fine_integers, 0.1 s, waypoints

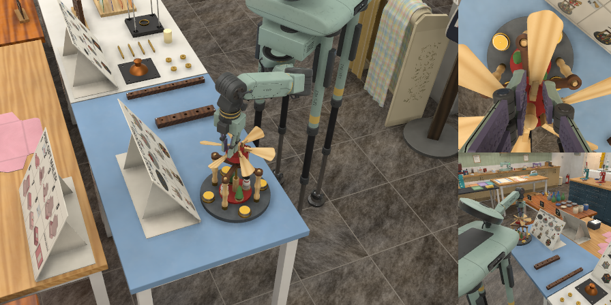R 777 153 265, -2 -2 -100, 5 -100 2, 18. Base. Camera 1786 846 1430, -59 -41 -70, -58 81 2
77686,15345,26480,31196,721,-325,1774,0,0,0

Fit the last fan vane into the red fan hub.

77614,15330,28130,31274,738,-335,1777,-4,61,-3
